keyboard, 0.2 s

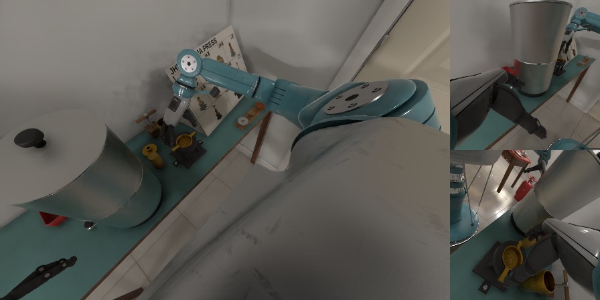R -149 437 343, 0 100 0, -65 0 -76, 96, tips 16 -11 123, 20 105 124, 4 101 126. L -308 418 -74, 58 75 33, 50 0 -87, 96, tips 15 12 123, 21 -106 124, 4 -106 125. Base. Camera 570, 0 85 53, 100 0 0

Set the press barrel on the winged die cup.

R> middle 0 2 0
